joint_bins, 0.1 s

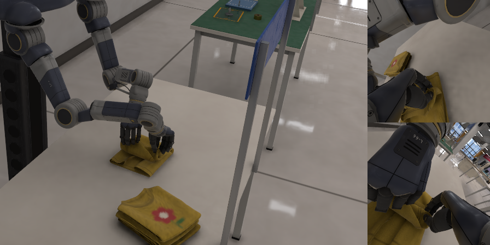R joints 7 47 -12 55 46 -96 -79, 564 -107 59, 0 0 -100, 4 100 0, 0, tips 17 42 122, 22 57 125, 4 56 125, -13 50 122, -28 52 109. L joints -16 32 -22 81 34 -80 -36, 444 -114 60, 0 0 -100, -22 97 0, 0, tips 16 -44 122, 22 -57 126, 4 -56 125, -13 -51 121, -27 -53 109. Torso joints 588. Base. Camera 1145 -1489 1051, -29 82 -50, 91 39 11

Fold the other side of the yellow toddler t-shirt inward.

126 130 128 130 128 127 132 0 128 128 128 128 128 128 128 128 128 128 128 128 128 128 128 130 128 129 131 129 124 128 0 128 128 128 128 128 128 128 128 128 128 128 128 128 128 128 128 128 128 128
